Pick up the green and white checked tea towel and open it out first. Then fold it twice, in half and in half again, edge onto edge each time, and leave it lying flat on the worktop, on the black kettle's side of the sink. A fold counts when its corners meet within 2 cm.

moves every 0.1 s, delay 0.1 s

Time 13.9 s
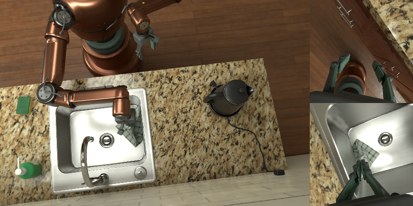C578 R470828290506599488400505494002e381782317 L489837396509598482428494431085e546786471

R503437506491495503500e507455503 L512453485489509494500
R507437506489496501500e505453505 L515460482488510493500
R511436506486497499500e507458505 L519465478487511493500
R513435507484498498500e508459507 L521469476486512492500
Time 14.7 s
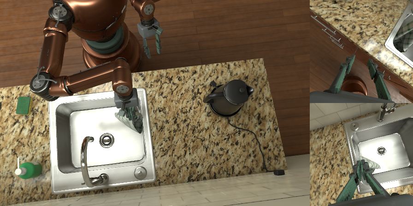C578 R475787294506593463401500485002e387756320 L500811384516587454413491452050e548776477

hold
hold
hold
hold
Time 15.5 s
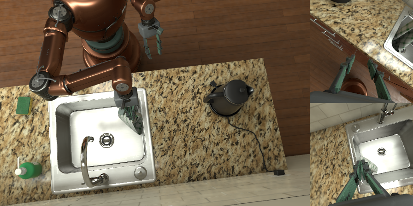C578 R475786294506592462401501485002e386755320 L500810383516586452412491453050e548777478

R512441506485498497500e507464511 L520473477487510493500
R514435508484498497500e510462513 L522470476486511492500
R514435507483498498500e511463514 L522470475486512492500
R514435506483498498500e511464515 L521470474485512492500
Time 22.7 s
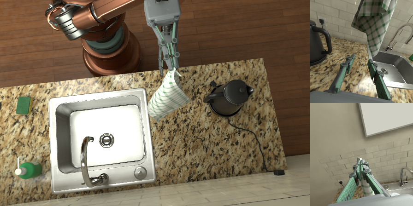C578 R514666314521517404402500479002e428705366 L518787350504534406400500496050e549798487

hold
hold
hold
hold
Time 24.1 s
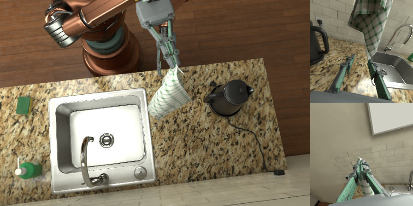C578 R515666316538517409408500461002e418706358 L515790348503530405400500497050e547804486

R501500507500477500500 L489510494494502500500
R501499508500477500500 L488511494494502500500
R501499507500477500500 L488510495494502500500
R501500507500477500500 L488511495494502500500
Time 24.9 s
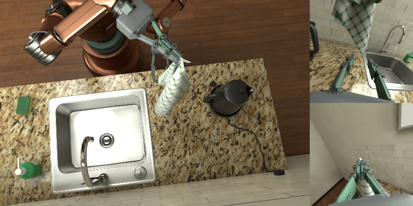C578 R516666320577518438437500422002e399713344 L508797345499517402400500501050e540821485

R501499505500486500500e486507493 L494506497496501500500
R501499503500490500500 L495504497497501500500
R500499502500493500500 L496503498
R500499502500496500500
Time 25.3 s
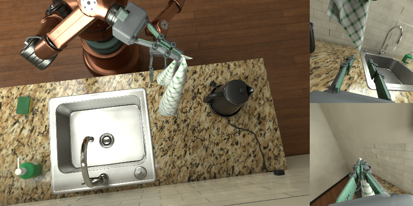C578 R516666321586518452451500413002e395715341 L506799343498513401400500502050e537827484

hold
hold
hold
hold
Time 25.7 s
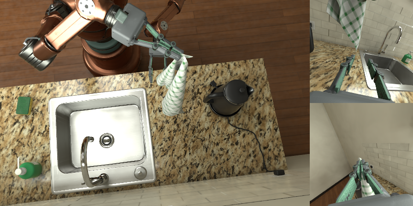C578 R516666321587518455454500411002e394716340 L505799343498512401400500502050e537828484

hold
hold
hold
hold
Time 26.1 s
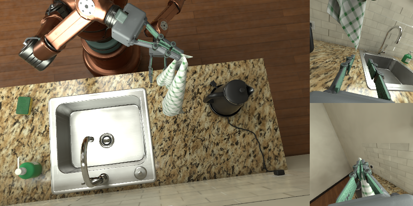C578 R516666321587518455454500411002e394716340 L505799343498512401400500502050e537828484

hold
hold
hold
hold
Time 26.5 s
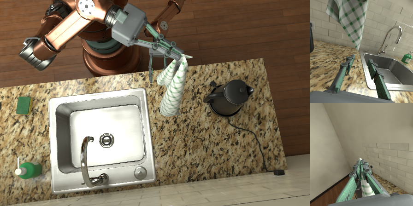C578 R516666321587518455454500411002e394716340 L505799343498512401400500502050e537828484

hold
hold
hold
hold
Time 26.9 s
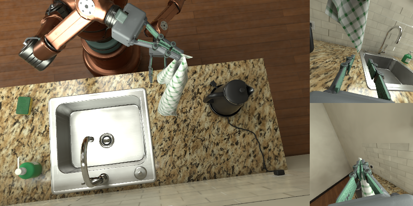C578 R516666321587518455454500411002e394716340 L505799343498512401400500502050e537828484

hold
hold
hold
hold
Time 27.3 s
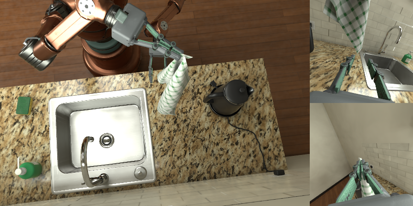C578 R516666321587518455454500411002e394716340 L505799343498512401400500502050e537828484

hold
hold
hold
hold
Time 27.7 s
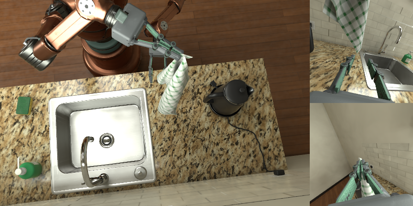C578 R516666321587518455454500411002e394716340 L505799343498512401400500502050e537828484

hold
hold
hold
hold
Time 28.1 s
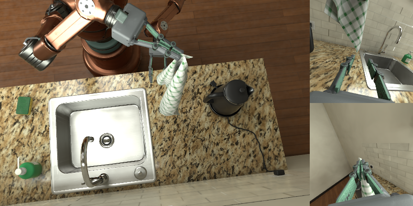C578 R516666321587518455454500411002e394716340 L505799343498512401400500502050e537828484

hold
hold
hold
hold
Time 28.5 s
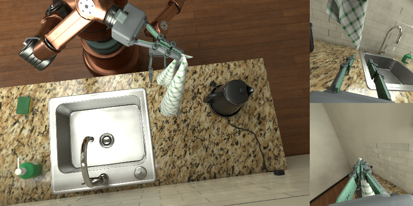C578 R516666321587518455454500411002e394716340 L505799343498512401400500502050e537828484

hold
hold
hold
hold
hold
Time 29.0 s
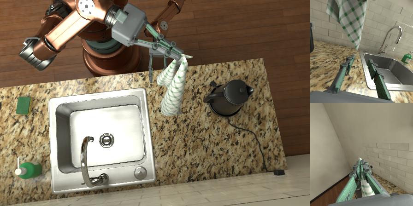C578 R516666321587518455454500411002e394716340 L505799343498512401400500502050e537828484

hold
hold
hold
hold
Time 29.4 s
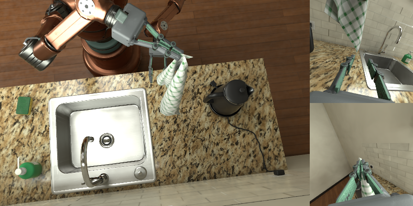C578 R516666321587518455454500411002e394716340 L505799343498512401400500502050e537828484

hold
hold
hold
hold
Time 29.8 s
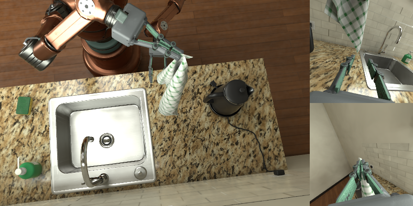C578 R516666321587518455454500411002e394716340 L505799343498512401400500502050e537828484

hold
hold
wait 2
L505502483498502500500
L510503465497504501500
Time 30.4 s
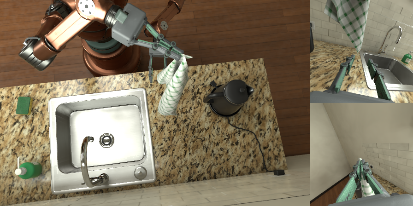C578 R516666321587518455454500411002e394716340 L505799343498512401400500502050e537828484

L513505452495506501500
L512504450495506501500
L509504456
L505502462498502500500
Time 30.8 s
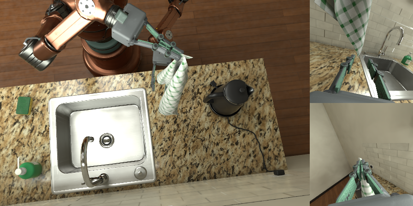C578 R516666321587518454454500411002e394716341 L508801330492508401400500508050e535827477

L502502468
L499501471
L498502474
L497501476
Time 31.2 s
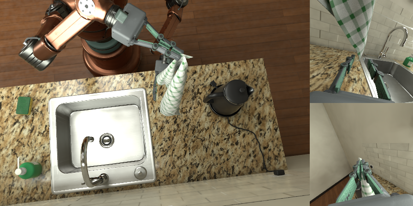C578 R516666321587518454454500411002e394716341 L510802319490507401400500510050e532824468

L497501484
hold
hold
L500499500500500500460
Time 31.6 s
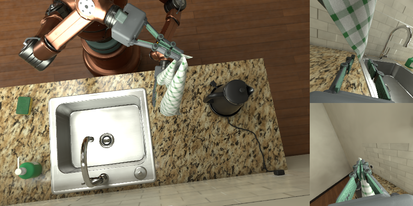C578 R516666321587518455454500411002e394716341 L509802312490507401400500510050e529823462

L500499500500500500460
L500499500500500500460
L500500500500500500460
L500500501500500500465
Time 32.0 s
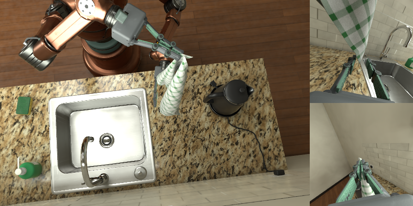C578 R516666321587518455454500411002e394716340 L509802312490507401400500510034e529823462

hold
hold
L500499500
hold
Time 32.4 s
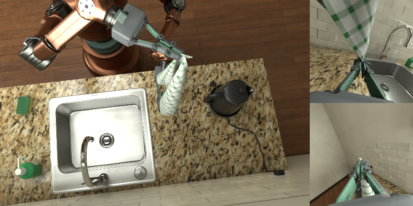C578 R516666321587518455454500411002e394716340 L509802312490507401400500510002e529823462

hold
hold
hold
hold
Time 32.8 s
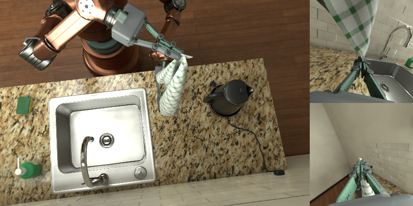C578 R516666321587518455454500411002e394716340 L509802312490507401400500510002e529823462

hold
hold
hold
hold
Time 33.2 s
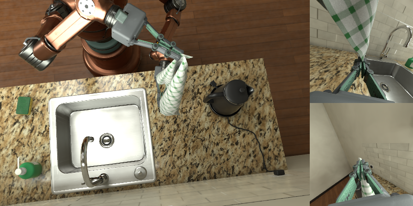C578 R516666321587518455454500411002e394716340 L509802312490507401400500510002e529823462

hold
hold
hold
hold
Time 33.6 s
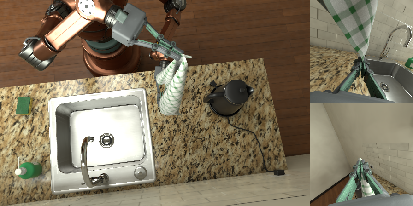C578 R516666321587518455454500411002e394716340 L509802312490507401400500510002e529823462

R502513487500500501500 L500489518503501502500e518483514
R505526473501500502500 L500478536507502504500
R507537461502501503500 L500469551510503505500
R508540458502501503500 L500467555512503505500
R507541457502501504500 L499467556512504505500
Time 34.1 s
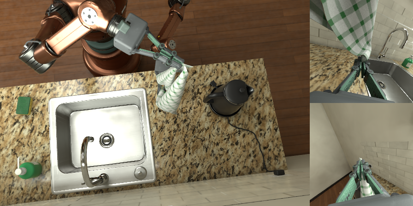C578 R518672315587520454453500411002e393719338 L509797321489511401401496511002e537816469

R506541457502501504500 L499465556512504506500
R506543459502501504500e497515490 L499463553512504506500
R506545462502502504500 L500459548512504506500
R505550467502502505500 L500452540511503507500
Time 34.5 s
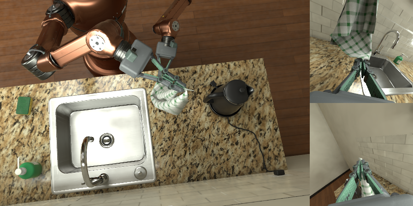C578 R520685301585525454452500412002e393724334 L509786338485522404402488513002e548797483

R504553472503502505500 L501444531511502508500
R503558477504502506500 L501437521510501509500
R502561480504502506500e493517490 L502432515510501509500
R502563483504502506500e493516491 L503430512509501509500
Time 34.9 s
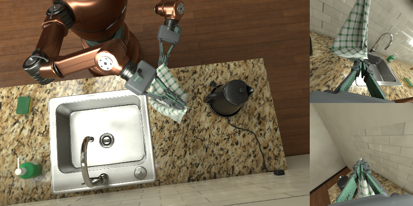C578 R522702291583531453450500413002e392730330 L510769349480532407403478514002e552774492

R502564484503502506500e493514492 L502429511509501509500
R502564487504502506500 L502431509509500509500
R502563491504502506500 L502434505509500509500
R500562499503501506500 L503438499505500510500
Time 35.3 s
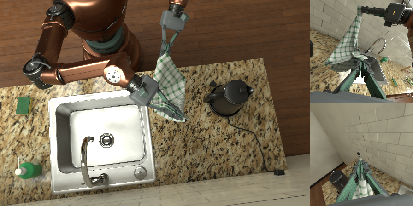C578 R523723285579538452448500415002e389735328 L511747353476539411406467512002e549755492

R499562508503499506500 L504442494501499511500e489477485
R498561517503498506500 L507447488498497512500e490483485
R498561523503497505500 L508450485496496512500e490484483
R497560526503496505500 L509451482495496513500e490488480
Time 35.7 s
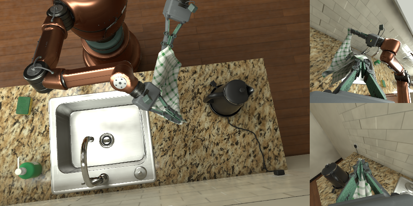C578 R523743286576545453448500415002e387741325 L512728352472539412411456509002e545746487

R497561526503496505500 L509452481495497513500e489489479
R497561527503496506500 L509452480495497513500e487486478
R497561527503496506500 L509453481496496512500e485484477
R496560527503497505500 L509452481496496512500e484485477
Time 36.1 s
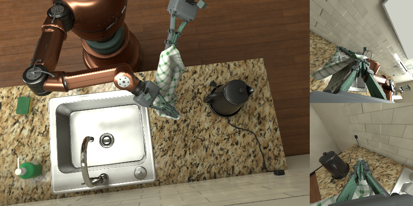C578 R522763294575550457451499413002e384746323 L515712345470531410417444509002e541742480

R496560527504497505500 L509452482496496512500e483485476
R496560528504497505500 L509452481496496513500e481484476
R497561528504496505500 L509452481495496513500e479482476
R497561528503496505500 L509453481495496513500
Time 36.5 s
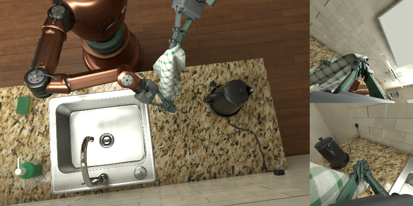C578 R521783303574556461454500411002e383750321 L518697339469523408425434508002e536736471

R497557526502497505540 L508455482495497512500
R498541518502498504540 L506467488497497508500
R499522511501499502540 L503481494
R500507504501499501540
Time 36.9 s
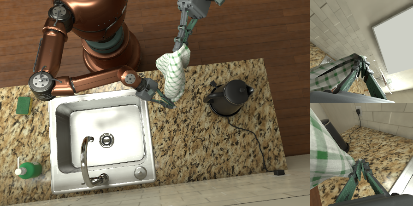C578 R520802311572561466457500410008e384756320 L521683333470515406434425509002e528730463

R500501502500499500534
hold
R499500500500500500500 L500500500
hold
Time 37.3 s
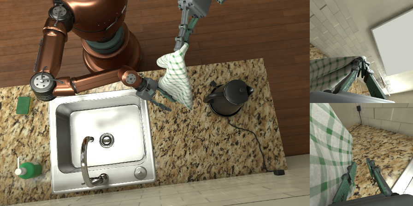C578 R520803312572561466458500409043e384757320 L521681333471514405435424509002e527730463

hold
hold
R497497500
R485486501500498501500e483487504
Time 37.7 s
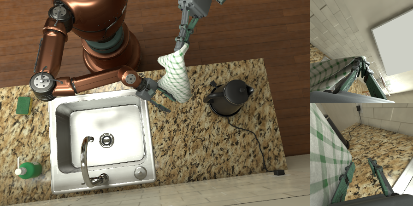C578 R520804312572561466458500409050e384757320 L521681333471514405435424509002e527730463

R471472501501495502500
R459461501501493502500
R454456502501492503500
R453456502501492503500
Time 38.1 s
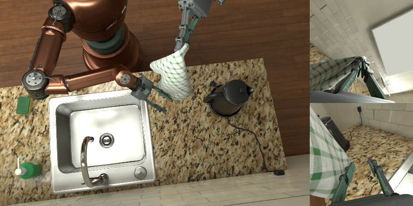C578 R513797312572562470461500408050e376752321 L521681333471514405435424509002e527730463

R454456502501492503500
R453457502501492503500
R453456502501492504500
R452456502501491504500
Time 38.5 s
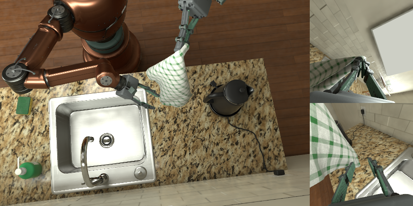C578 R497783312573565476469500405050e360747327 L522681333471514405435424509002e527730463

R455458502501492504500
R468470502501494503500
R482483501
hold
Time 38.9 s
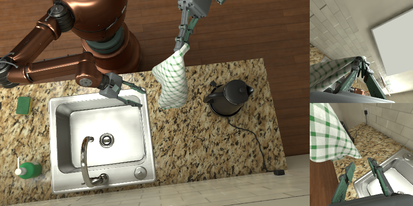C578 R483770312572567483478500402050e348745332 L521681333471514405435424509002e527730463

hold
hold
R500499501
hold
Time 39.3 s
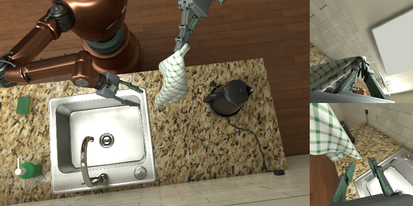C578 R481768312572568484479500402050e347745332 L521681333471514405435424509002e527730463

hold
L500499501
hold
hold
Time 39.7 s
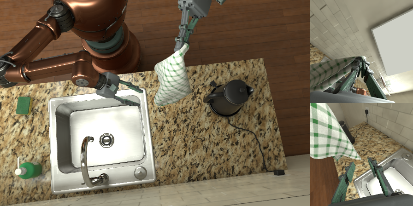C578 R481768312571568484479500402050e348745332 L521681333471514405435424509002e527730463

hold
L500499501
hold
hold
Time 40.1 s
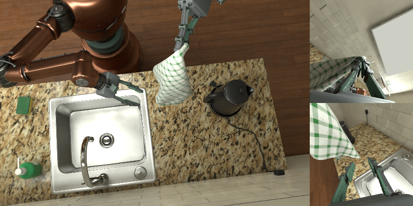C578 R481768312571568484479500402050e348745332 L521681333471514405435424509002e527729463

hold
hold
hold
hold
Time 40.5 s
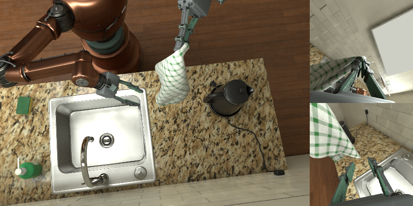C578 R481768312571568484479500402050e348745332 L521681333471514405435424509002e527729463

hold
hold
hold
hold
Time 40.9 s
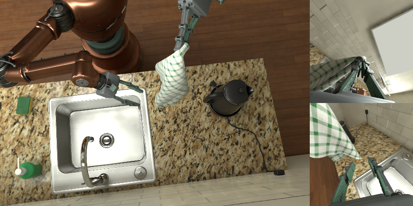C578 R481768312571568484479500402050e348745332 L521681333471514405435424509002e527729463

hold
hold
hold
hold
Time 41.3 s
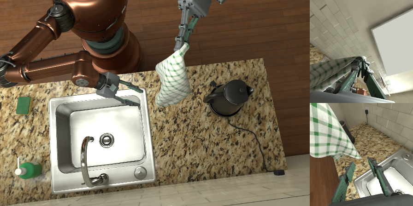C578 R481768312571568484479500402050e348745332 L521681333471514405435424509002e527729463

hold
hold
hold
hold
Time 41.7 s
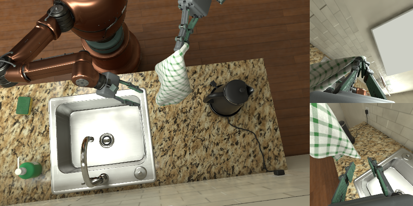C578 R481768312571568484479500402050e348745332 L521681333471514405435424509002e527729463

hold
hold
hold
hold
